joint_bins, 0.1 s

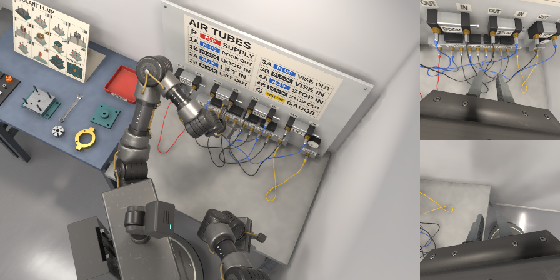R joints 149 7 -106 132 -70 23 55, 408 -118 279, 43 -21 -88, -43 -90 0, 28. L joints 151 38 -126 132 -76 7 25, 482 334 287, 49 23 -84, 50 -86 5, 28. Torso joints 656. Base. Camera 110 -330 1692, 18 40 -90, 94 -32 5

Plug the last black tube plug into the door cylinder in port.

128 128 128 128 128 128 128 65 129 119 135 134 129 129 135 66 128 128 128 128
